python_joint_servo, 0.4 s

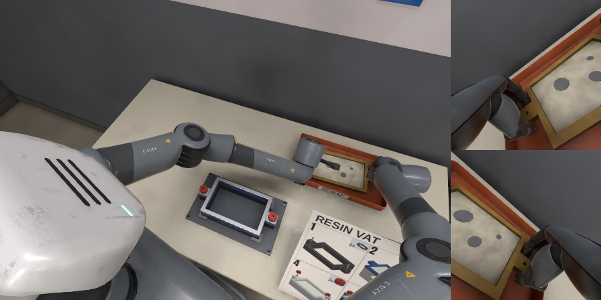R joints 72 47 -104 56 100 -19 10, 741 -306 882, 0 0 -100, 97 26 0, 32, tips 16 20 124, 26 69 125, 6 69 125, -14 42 57. L joints 69 5 -88 49 37 -63 94, 676 -77 881, 0 0 -100, -97 -26 0, 33, tips 16 -21 124, 26 -70 125, 6 -70 125, -13 -42 57. Torso joints 747. Base. Camera 114 -136 1699, 44 34 -83, 57 -82 -3
right.servo_j([1.260, 0.820, -1.816, 0.978, 1.753, -0.325, 0.171])
right.gripper.move(0.032)
right.move_thumb(0.016, 0.020, 0.124)
right.move_index(0.026, 0.069, 0.125)
right.move_middle(0.006, 0.069, 0.125)
right.move_ring(-0.014, 0.042, 0.057)
left.servo_j([1.201, 0.079, -1.539, 0.863, 0.653, -1.102, 1.643])
left.gripper.move(0.033)
left.move_thumb(0.016, -0.021, 0.124)
left.move_index(0.026, -0.070, 0.125)
left.move_middle(0.006, -0.070, 0.125)
left.move_ring(-0.013, -0.042, 0.057)
torso.move(0.747)
base.move(0.000, 0.000, 0.000)

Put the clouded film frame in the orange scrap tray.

right.servo_j([1.417, 0.974, -1.887, 1.197, 1.699, -0.372, 0.298])
right.gripper.move(0.047)
right.move_thumb(0.017, 0.014, 0.123)
right.move_index(0.027, 0.079, 0.124)
right.move_middle(0.006, 0.079, 0.124)
right.move_ring(-0.013, 0.040, 0.066)
left.servo_j([1.269, 0.206, -1.445, 1.101, 0.677, -1.264, 1.626])
left.gripper.move(0.047)
left.move_thumb(0.017, -0.015, 0.124)
left.move_index(0.027, -0.079, 0.125)
left.move_middle(0.006, -0.078, 0.125)
left.move_ring(-0.013, -0.041, 0.066)
